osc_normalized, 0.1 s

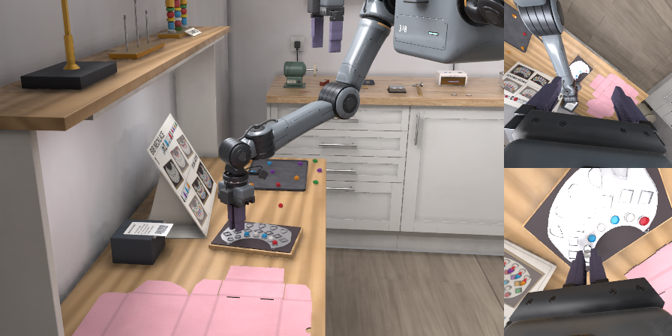R 538 -113 57, 0 0 -100, -47 88 0, 12. L 316 -57 539, 0 0 -100, 0 100 0, 94. Base. Camera 917 1258 709, -28 -90 -32, -95 30 -1

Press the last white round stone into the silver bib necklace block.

[-0.002, -0.001, -0.003, 0.000, 0.000, 0.000, 1.00, 0.000, 0.000, 0.000, 0.000, 0.000, 0.000, -1.00, 0.000, 0.000, 0.000]
